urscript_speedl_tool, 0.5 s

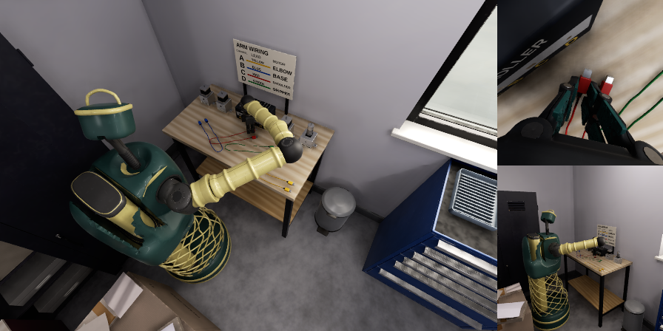R -79 1163 1060, 0 100 0, 13 0 -99, 17. Base. Camera 1201, -7 83 55, 100 8 0

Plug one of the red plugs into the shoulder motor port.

speedl(in_tool([-0.135, -0.070, -0.118, 0.00, 0.00, -0.43]), a=5)
rq_move(255)
set_base([0.000, 0.000, 0.000])
